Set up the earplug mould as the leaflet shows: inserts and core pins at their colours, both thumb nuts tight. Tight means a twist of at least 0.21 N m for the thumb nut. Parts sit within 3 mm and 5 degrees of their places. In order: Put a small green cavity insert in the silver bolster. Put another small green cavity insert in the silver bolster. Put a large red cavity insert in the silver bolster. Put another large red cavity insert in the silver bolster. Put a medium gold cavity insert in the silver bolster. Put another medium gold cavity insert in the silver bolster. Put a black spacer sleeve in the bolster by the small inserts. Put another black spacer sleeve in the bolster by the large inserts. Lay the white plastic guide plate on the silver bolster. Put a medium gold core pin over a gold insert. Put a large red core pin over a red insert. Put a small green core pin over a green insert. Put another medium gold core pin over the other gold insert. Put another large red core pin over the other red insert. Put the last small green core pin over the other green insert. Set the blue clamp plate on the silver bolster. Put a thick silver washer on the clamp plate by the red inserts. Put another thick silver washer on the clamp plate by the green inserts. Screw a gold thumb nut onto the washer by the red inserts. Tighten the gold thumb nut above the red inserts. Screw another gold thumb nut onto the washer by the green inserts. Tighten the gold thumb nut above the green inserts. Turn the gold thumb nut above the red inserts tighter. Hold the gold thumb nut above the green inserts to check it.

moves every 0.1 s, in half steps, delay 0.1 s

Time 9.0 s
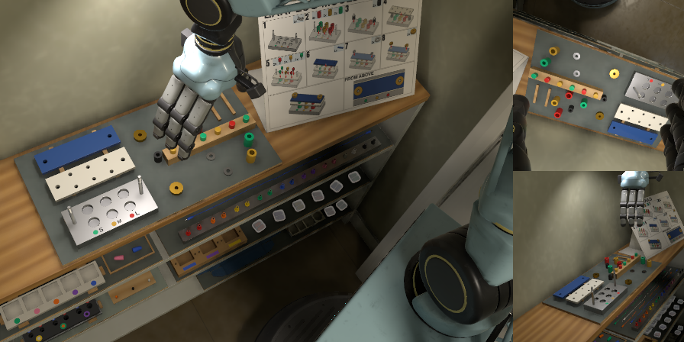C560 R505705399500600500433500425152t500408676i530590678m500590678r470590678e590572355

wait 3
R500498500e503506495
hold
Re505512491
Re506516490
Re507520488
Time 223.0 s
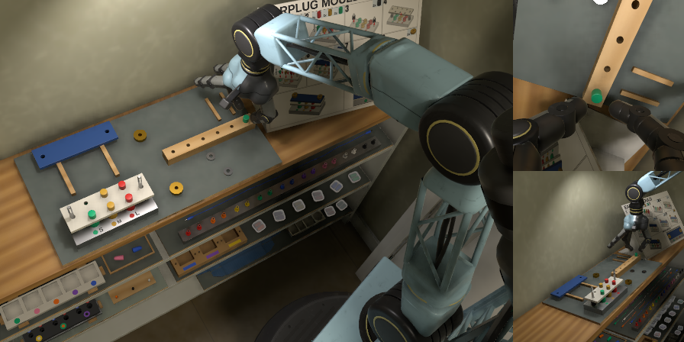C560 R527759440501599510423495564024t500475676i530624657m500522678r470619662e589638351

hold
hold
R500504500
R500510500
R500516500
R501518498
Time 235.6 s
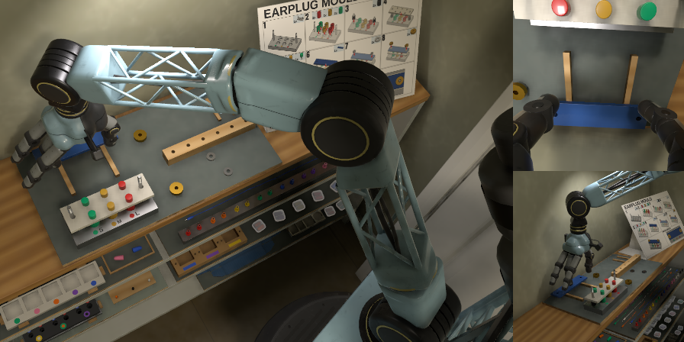C560 R442755403495599509415500448143t500416676i530621659m500583678r470621659e552656366

Rt500475485m500524486
Rt500487490
Rt500493495m500504497
Rt500497497
Rt500497497
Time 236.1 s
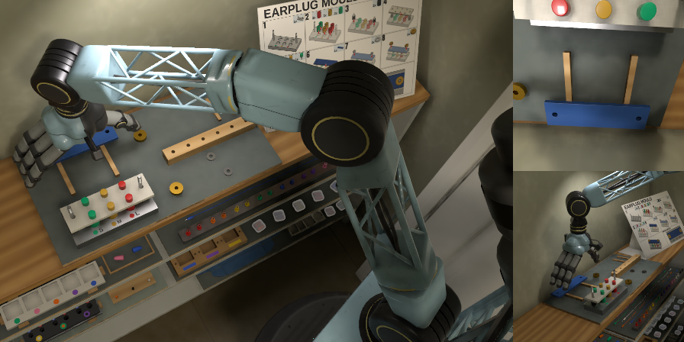C560 R442754403495599509415500448152t500382658i530618660m500618660r470619660e552656366

R496506507t500506505i500496502m500496502r500495502
R490516517t500505504i500494503m500494503r500494503
R481532531t500504504i500494503m500494503
R474542543t500504503i500495503m500495503r500495503
R473548544t500503503i500496503m500495503r500495503
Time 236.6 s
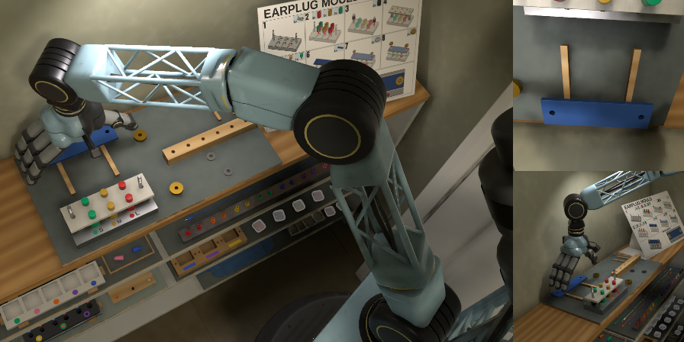C560 R439759408495599509415500448152t500386660i530612663m500612663r470614663e547660370

R478546536t500501501i500499500m500499500r500501500
R487538520t500504503i500497502m500497502r500499501
R495530509t500501501i500499501m500500501r500498502
R500524500t500502501i500500501m500501500r500500499
R501518498t500509506i500495503m500496503r500496502
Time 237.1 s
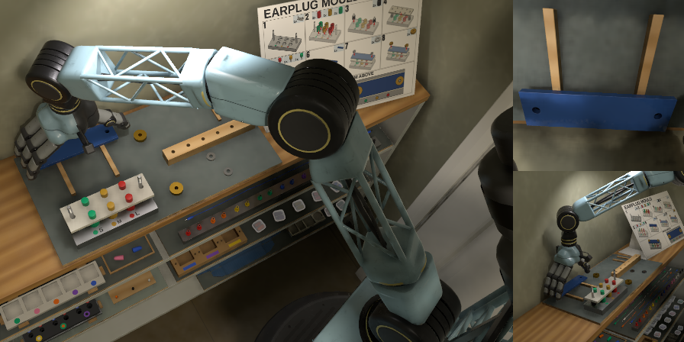C560 R434770415495599509415500448152t500389663i530609666m500609666r470610665e542666374

R500510500t500501500i500499500m500498501
R500502500t500504503i500497502m500496503r500494504
Rt500497498i500502499m500501499r500500501
Rm500501499
Rr500502499
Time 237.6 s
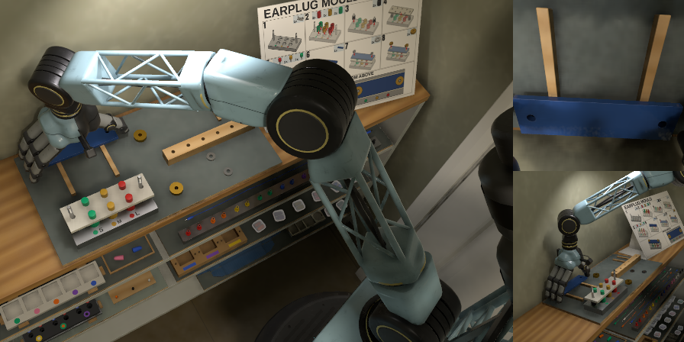C560 R435772414495599509415500448152t500392665i530607667m500607667r470607667e542666374

Rt500501501i500497502m500496503r500496503
Rt500505504i500493505m500492506r500493505
Rt500508507i500491507m500491507
Rt500504503i500496503m500496503r500493504
R500500500t500504503i500496503m500496503r500495503
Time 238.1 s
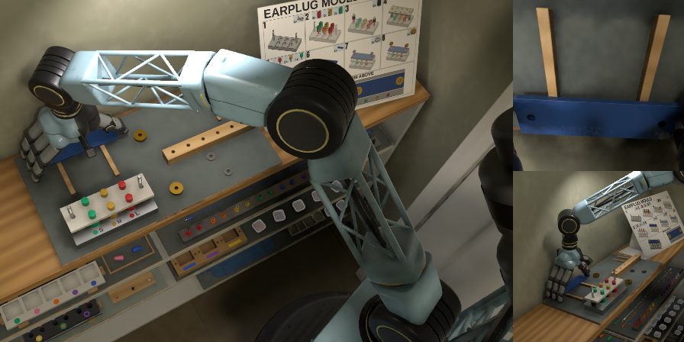C560 R435772414495599509415500448152t500396669i530601672m500600672r470602672e542666374

Rt500504502i500499500m500499500r500498501
Rt500507504i500498501m500497501r500498501
Rt500512506i500496502m500495502r500496502
Rt500515507i500494503m500493503r500493503
hold
R502500497t500512506m500492504
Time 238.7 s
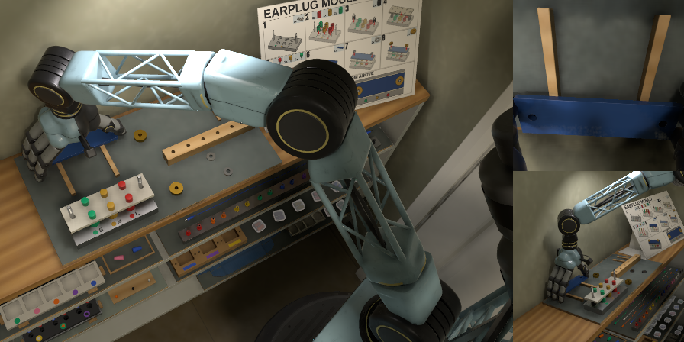C560 R435772415495599509415501448152t500400671i530595675m500600672r470599673e542666374

R504500493t500511505
R508500486i500499500
R512502481t500509504
R514502478t500508504i500501500m500492504
R514500478t500505503i500503499m500495503r500496502
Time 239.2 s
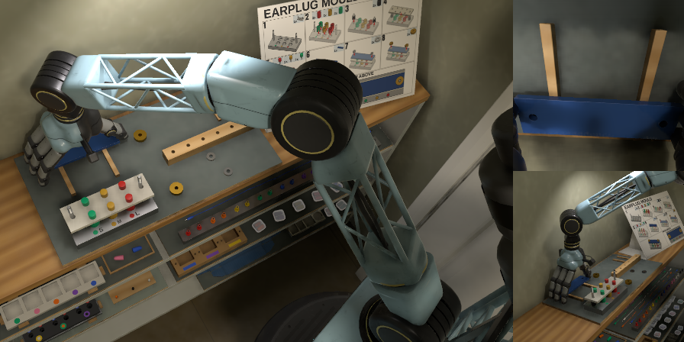C560 R437772411495599509415500448152t500400671i530594675m500600672r470600673e544663372

R516500477t500503502i500503499m500496502r500497502
R514502478t500506503i500501499m500494503r500495502
R514502478t500505502i500501499m500495502r500496502
R514500478t500504502i500502499m500496502r500497501
R514500481i500501499m500495502
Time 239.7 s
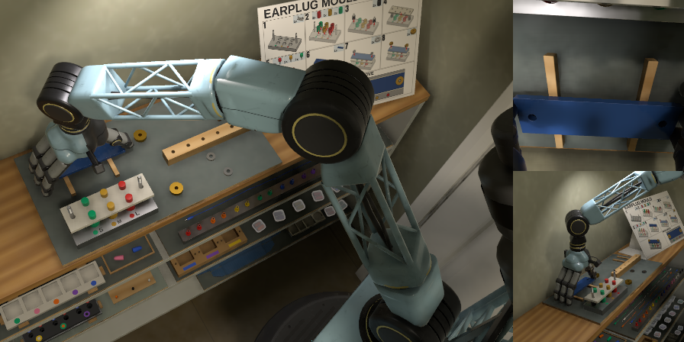C560 R441771405495599509415500448152t500399671i530597674m500600672r470599673e547660369

R508500486t500507504i500499501m500494503r500495503
R505500491t500510505i500497501m500492503r500494503
Rm500493503
Rt500509504i500498501r500494503
Rt500508504
hold
Rt500504502m500497502r500497501
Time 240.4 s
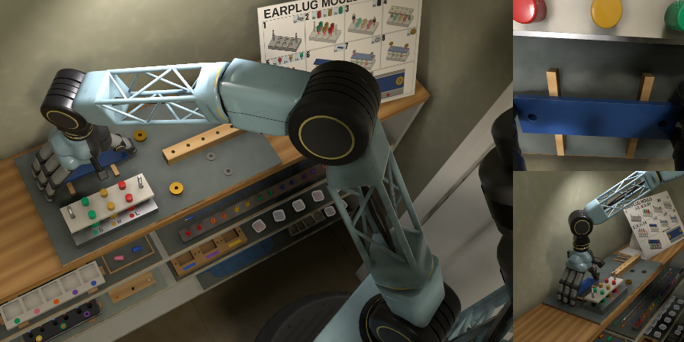C560 R442771403495599509415500448152t500398670i530594675m500601672r470599673e549659368

Rt500501500m500501500r500500499
Rt500500499i500501499r500501499
Rt500499499m500500499
Ri500502499m500500499r500501500
Rt500498499i500503498m500501498r500501499
Rt500495497i500505496m500505496r500504497
Rt500495497i500504497
Ri500504497m500503498r500505497
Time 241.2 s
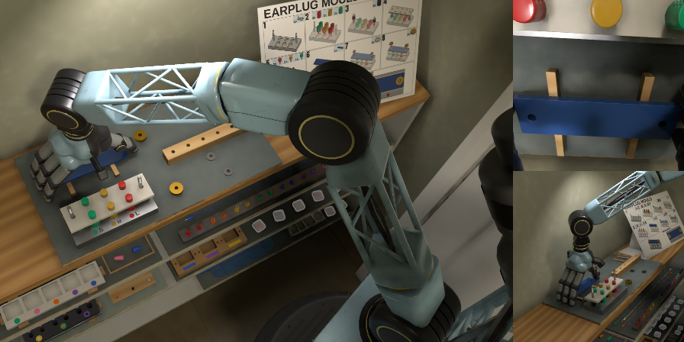C560 R442772403495599509415500448152t500394668i530599671m500604669r470603670e549659368

Ri500505498m500501500r500503498
Ri500505498
hold
R500496500i500502499
R500490500i500502499
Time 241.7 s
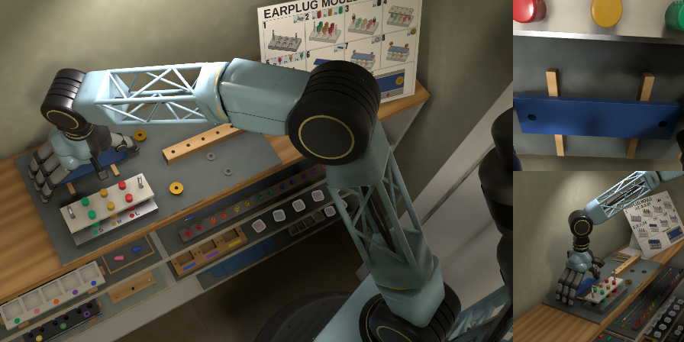C560 R442771403495599509415500448152t500392666i530604669m500606669r470606668e549659368

R500482500
R500474500
R500470500
R500470500
R502474501
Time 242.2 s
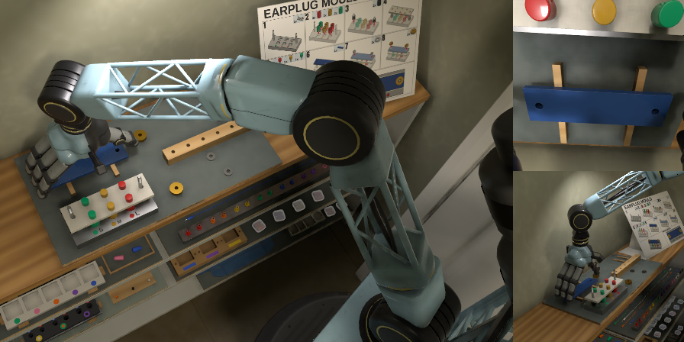C560 R442765403495599509415500448152t500392666i530606668m500605669r470606668e550657367

R502480501
R500486500
hold
hold
hold
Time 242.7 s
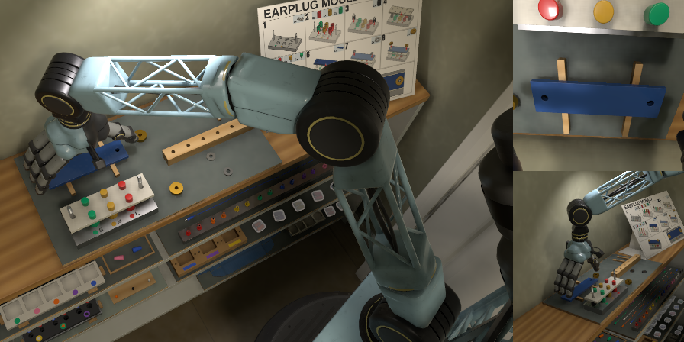C560 R442762403495599509415500448152t500392666i530606668m500605669r470606668e551657366

R500498500498502499500t500503502i500498502m500498502r500498502
R501496498498504499500t500506504i500495504m500495504r500494504
R503494499498508499500t500509506i500491506m500491506r500491506
R501490498498510499500t500511507i500489507m500489507r500489507
R500490500498510499500t500512506i500488506m500488506r500489506
R500492500498510499500t500512504i500488504m500488504r500488504
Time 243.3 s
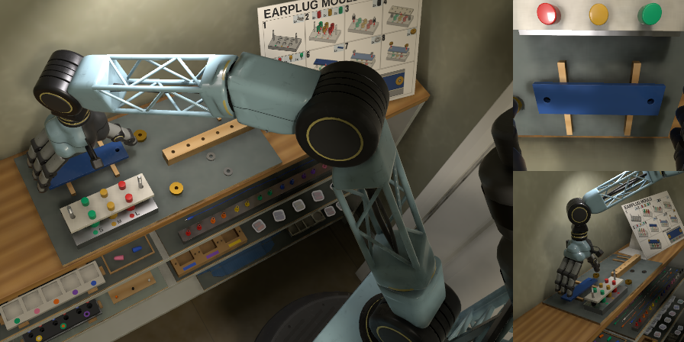C560 R442760402496600508412500453152t500401672i530596675m500596675r470597674e550657366

R500490500497510501500t500510503i500488502m500488502r500488503
R501490498497510501500t500504501i500490501m500490501r500491501
R503490499498510499500t500498500i500491500m500491500r500491500
R501492498498512499500t500498500i500491500m500491500r500491500
R501492498498512499500t500502500i500490500m500490500r500490500
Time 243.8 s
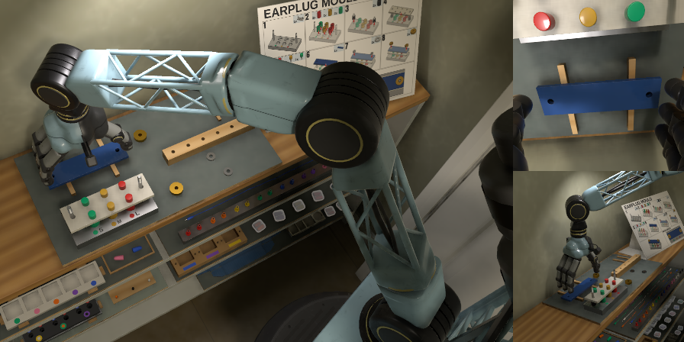C560 R442758402497600506408500462146t500410676i530579678m500579678r470580678e550657365

R501490498500510500500t500507500i500489500m500489500r500490500
R500490500500510500500t500510500i500489500m500489500r500489500
R500490500498510499500t500511500i500489500m500489500r500488500
R500492500498510499500t500512500i500489500m500489500r500488500
R501492498498512499500t500512500i500488500m500488500r500488500
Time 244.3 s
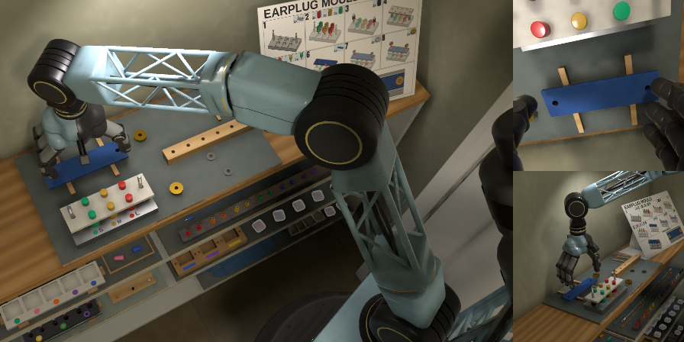C560 R442755402498600506404500472119t500420676i530563678m500563678r470564678e550656365

R501492498498518499500t500512500i500488500m500488500r500489500
R500496500497524501500t500511499i500488500m500488500r500489500
R500498500497530501500t500512499i500489500m500489500r500488500
R502498501497534501500t500512500i500495500m500495500r500495500
R500500500497536501500t500512500i500495500m500496500r500495500
